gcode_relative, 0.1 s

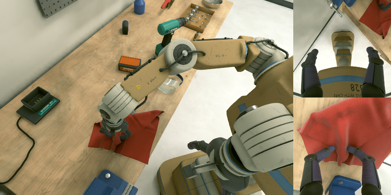R 519 -246 15, 0 0 -100, -92 38 0, 31, tips 0 -27 144, 0 20 144. L 347 5 277, 0 0 -100, 0 -100 0, 126, tips 0 75 146, 0 -74 147. Camera 536 38 709, -22 -52 -82, -96 27 9

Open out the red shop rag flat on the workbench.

T1 G91 G1 X0.0 Y0.0 Z0.0 A0.0 B0.0 C0.0 S28.7
T1 M100 (index) 0.0 0.9 0.7
